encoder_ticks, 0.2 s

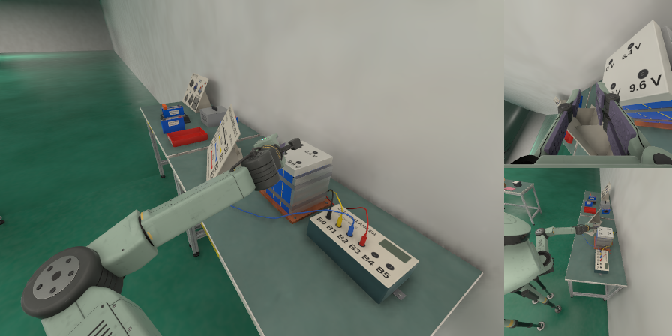R joints -81 89 76 119 149 51 -3, 852 184 279, 98 11 -18, -10 -50 -86, 26. Torso joints 617. Base. Head 21 32. Camera 239 32 569, 80 31 -52, 36 -93 0
1130,3063,2910,3403,3742,2626,2012,26,617,0,0,2048,2289,2407

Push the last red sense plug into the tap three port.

1131,3063,2911,3402,3742,2625,2012,26,617,11,24,2025,2289,2407
